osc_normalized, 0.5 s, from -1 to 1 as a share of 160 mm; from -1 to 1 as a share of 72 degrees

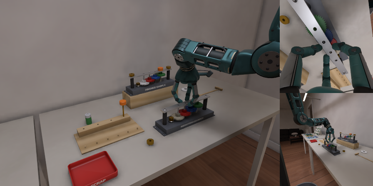R 411 60 900, 0 0 -100, -55 83 0, 28, tips 0 -21 150, 22 13 153, -18 10 150. Base. Camera -151 546 1257, 83 -39 -40, -44 -90 -3

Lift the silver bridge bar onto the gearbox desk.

[0.000, 0.000, 0.023, 0.000, 0.000, 0.003, 0.82, 0.000, 0.000, 0.000, 0.010, 0.005, 0.006, -0.005, 0.008, 0.002, 0.000, 0.000, 0.000]
